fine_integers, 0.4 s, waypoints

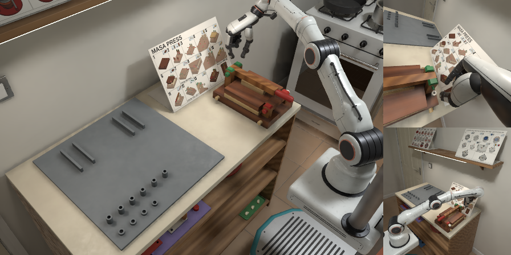R 748 -168 163, -14 11 -99, 61 79 0, 13, tips 21 42 176, 22 91 178, 9 62 106, -14 57 94, -30 56 85. Base. Camera -102 957 1070, 51 -49 -71, -69 -72 1
74790,-16790,16343,-9657,-28164,-836,1305,2095,4189,17646,2153,9073,17814,918,6174,10592,-1414,5711,9415,-2992,5558,8497,0,0,0

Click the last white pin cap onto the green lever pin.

74236,-16119,10988,-9251,-28249,-887,1290,2105,4222,17659,2135,9096,17824,880,6198,10546,-1422,5675,9408,-3046,5603,8390,4,-81,0
